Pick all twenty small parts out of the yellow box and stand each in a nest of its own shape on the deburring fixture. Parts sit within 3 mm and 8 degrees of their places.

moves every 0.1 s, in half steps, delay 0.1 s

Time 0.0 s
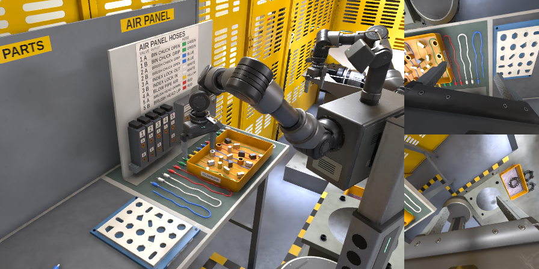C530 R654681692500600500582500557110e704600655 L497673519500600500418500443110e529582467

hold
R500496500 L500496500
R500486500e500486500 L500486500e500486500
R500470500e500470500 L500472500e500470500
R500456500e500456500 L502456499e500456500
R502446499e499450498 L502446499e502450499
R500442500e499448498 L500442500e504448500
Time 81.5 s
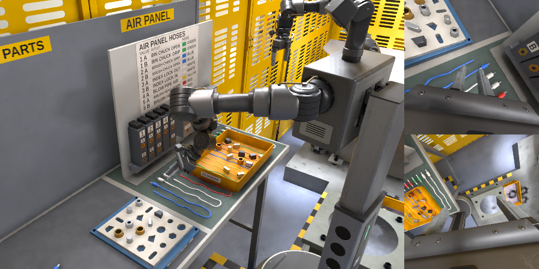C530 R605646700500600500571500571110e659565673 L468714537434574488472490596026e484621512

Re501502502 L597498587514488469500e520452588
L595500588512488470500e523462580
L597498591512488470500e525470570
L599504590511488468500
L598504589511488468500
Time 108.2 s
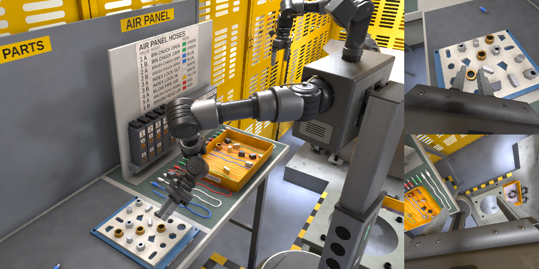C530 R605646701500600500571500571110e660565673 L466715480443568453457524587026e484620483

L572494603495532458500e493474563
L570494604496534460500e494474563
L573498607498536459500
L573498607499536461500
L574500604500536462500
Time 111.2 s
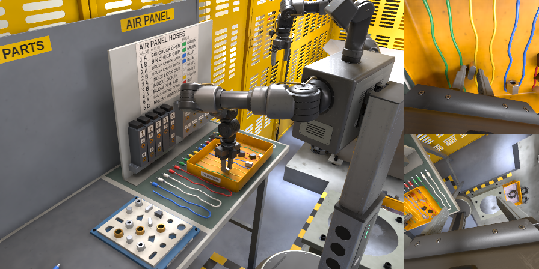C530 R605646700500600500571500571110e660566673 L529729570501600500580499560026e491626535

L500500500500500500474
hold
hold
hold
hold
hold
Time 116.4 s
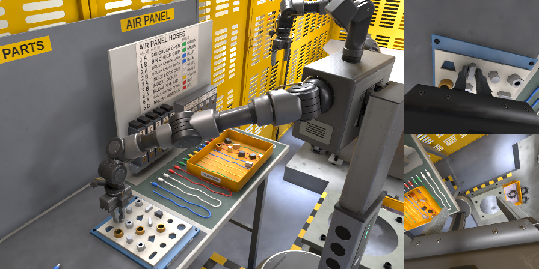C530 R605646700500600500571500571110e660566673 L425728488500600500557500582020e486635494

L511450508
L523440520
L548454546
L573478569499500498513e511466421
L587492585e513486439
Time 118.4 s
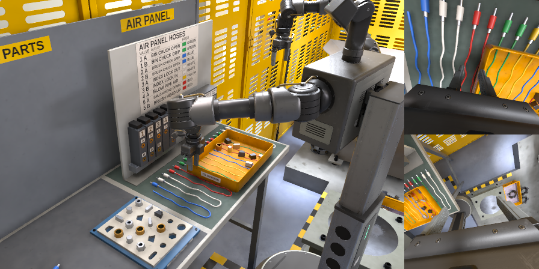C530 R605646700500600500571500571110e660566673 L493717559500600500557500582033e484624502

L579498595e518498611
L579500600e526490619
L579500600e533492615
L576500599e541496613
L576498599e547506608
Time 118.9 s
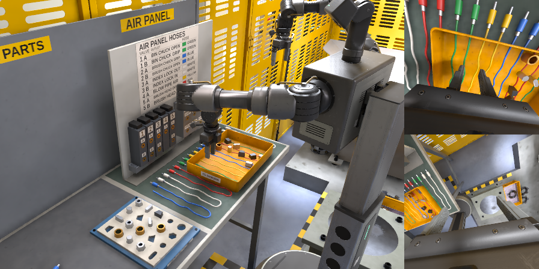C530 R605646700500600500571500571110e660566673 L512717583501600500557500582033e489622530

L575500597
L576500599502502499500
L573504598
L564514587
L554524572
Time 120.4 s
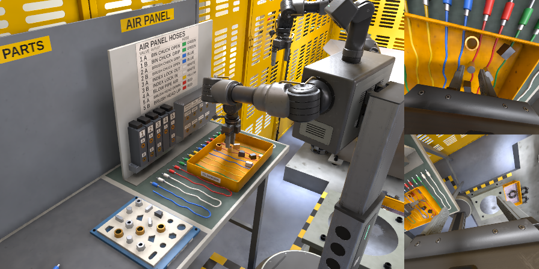C530 R605646700500600500571500571110e660566673 L536724614500600500558500581033e511630564

L499528498
L500520500
hold
L500502500
hold
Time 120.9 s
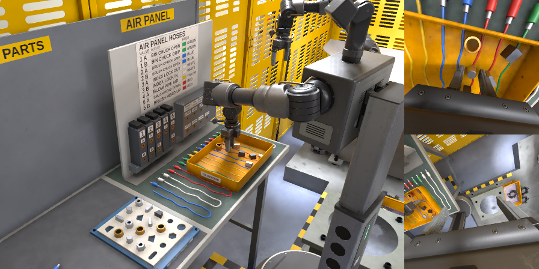C530 R605646700500600500571500571110e660566673 L536729613500600500558500581033e513633564

L499500498500500500467
hold
hold
hold
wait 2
L500492500
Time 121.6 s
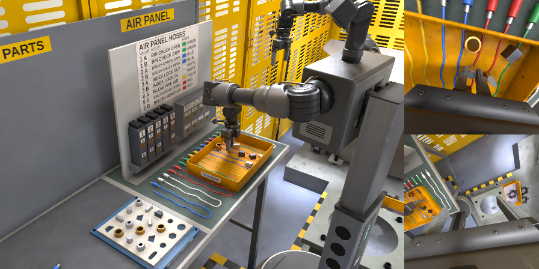C530 R605646700500600500571500571110e660566673 L536729613500600500558500581018e513633564

L500482500
L493466486
L481452460
L466448434
L456454412e434456427
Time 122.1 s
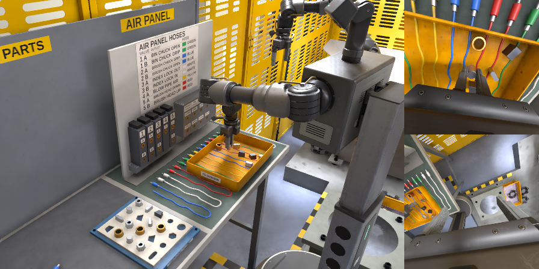C530 R605646701500600500571500571110e659566673 L534722609500600500558500581018e509630561

L450466400e435448420
L447472394e438450412
L450480395
L449484394
L447486394
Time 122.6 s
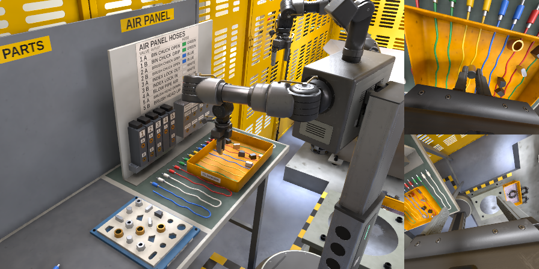C530 R605646700500600500571500571110e660566673 L522715585500600501558500581018e493620542

L446488393
L447492394
L446494393e475488383
L447496394e483484386
L447496394
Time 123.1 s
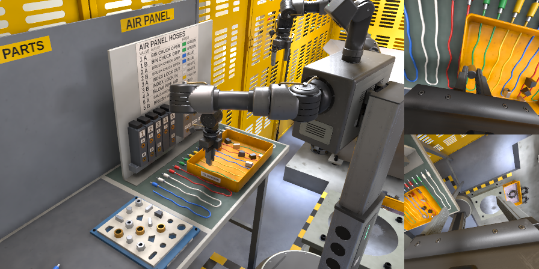C530 R605646700500600500571500571110e660566673 L508713560500600500558500581018e484617514

L447498394499498498500
L447500394
L447502394
L447504394
L447504394
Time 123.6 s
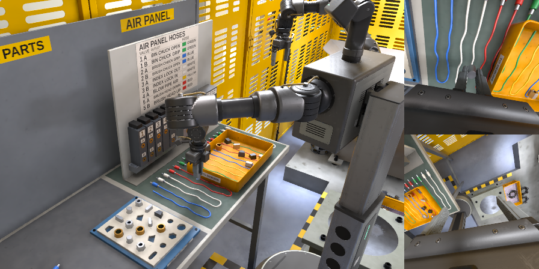C530 R605646700500600500571500571110e660566673 L495713534501600500558499582018e484615485

L448506392
L447508394
L448510396
L447512394
L448514396
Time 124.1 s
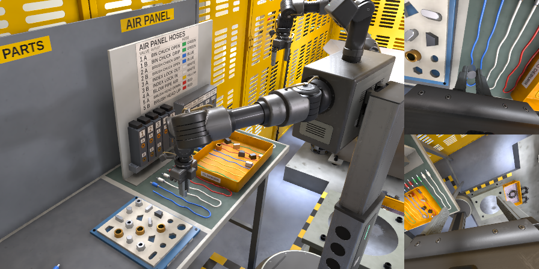C530 R605646700500600500571500571110e660566673 L482715509501600500558499582018e491615459

L451518402499498503500
L456524412
L467526431
L482528462
L493522486
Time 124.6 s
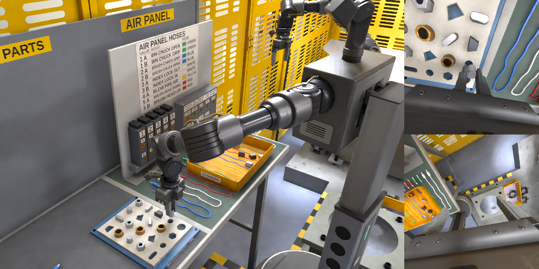C530 R605646700500600500571500571110e660566673 L472720488500600500557500582018e499616446

hold
hold
L501498502
hold
L500500500
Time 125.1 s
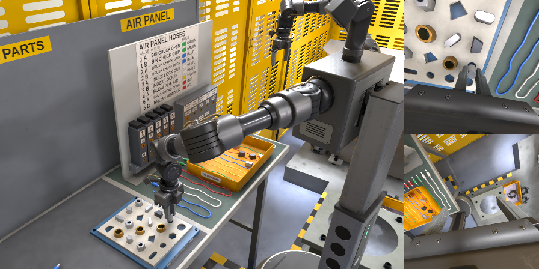C530 R605646700500600500571500571110e660566673 L472723487500600500557500582018e499617446

L500506500
L500514500
L500518500
L500518500
L500516500
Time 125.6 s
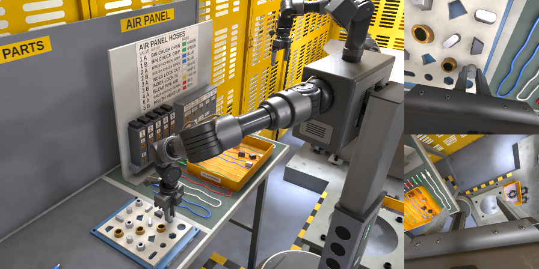C530 R605646700500600500571500571110e660566673 L471725487500600500557500582018e498618447

L501512502500500500510
L500508500500500500508
hold
hold
L500496500
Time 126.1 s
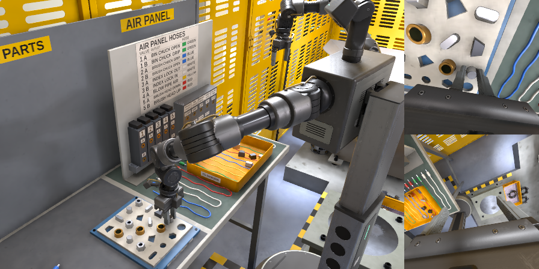C530 R605646700500600500571500571110e660566673 L471728487500600500557500582026e497619448

L500486500
L503470501
L504444503
L510428511
L533444537499500498500
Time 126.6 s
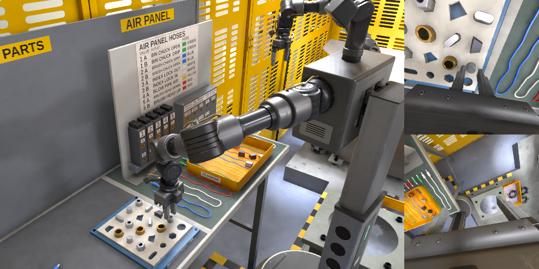C530 R605646700500600500571500571110e660566673 L472718488500600500557500582026e500616445

L562476566498502496506
L579496586497502495500e465498552
L581500590497500493500e459498568
L579498591495500494500e456498579
L582500589495500494500
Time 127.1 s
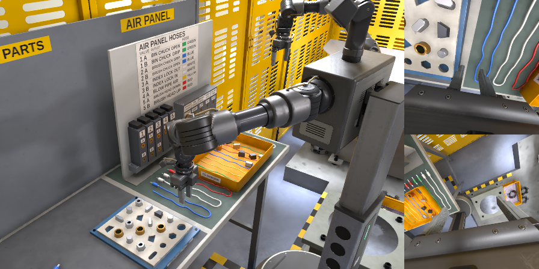C530 R605646700500600500571500571110e660566673 L487715504503600498557500582032e495615452

L582500587497500495500
L583500586497500493500
L582500587497500493500
L581500590497502493500e472508622
L582500589497502495500
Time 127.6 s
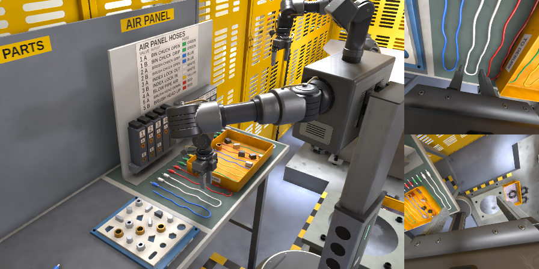C530 R605646700500600500571500571110e660566673 L509715528508599494557500582032e484618482

L582500589497500495500
L582500587497500495500
L582498587497500493500
L582498587497500493500e516514630
L582500587497500493500e525510630
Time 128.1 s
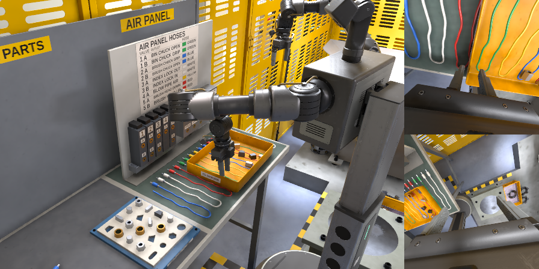C530 R605646700500600500571500571110e660566673 L527715547512599491558500582032e484621507

L581500590497500495500
L582500589497500495500
L582500587497500495500
L582500587497500495500
L580500588497502495500
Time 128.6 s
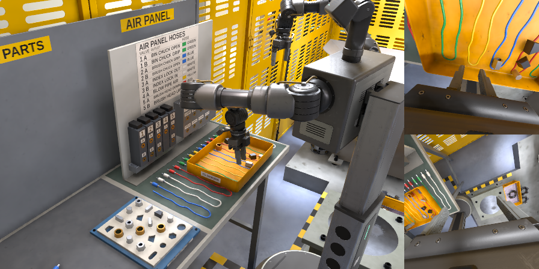C530 R605646700500600500571500571110e660566673 L547715568517598489558500582032e492624537

L580500588497502495500
L580502588497500495500e567506594
L581506586497500495500
L569518575498500496500
L554528558
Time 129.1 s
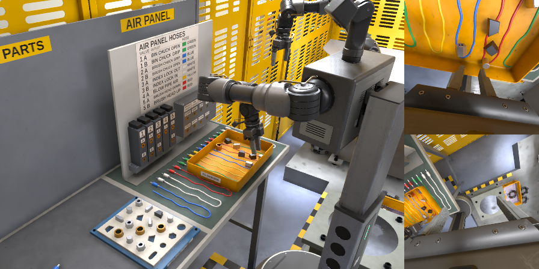C530 R605646700500600500571500571110e660566673 L566716589521597485558500581032e508627561

L531534532499500498500
L512532512
L500520500
hold
hold
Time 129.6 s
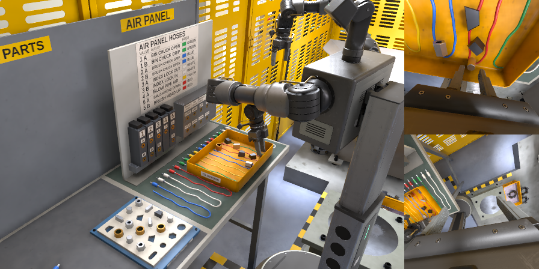C530 R604646700500600500571500571110e660566673 L572723595522596485558500581032e516632568

L500500500
hold
L499508498
L499520498
L499530498
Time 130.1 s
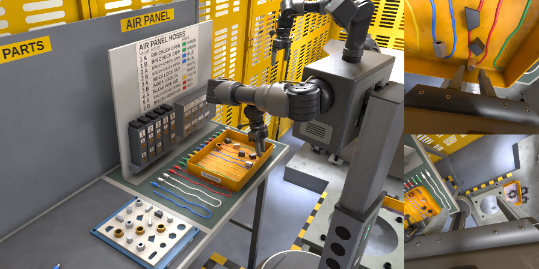C530 R605646700500600500571500571110e660566673 L572724595522596485558500581032e516633568

L501530497501500502500
L502522499
L500510500
hold
hold
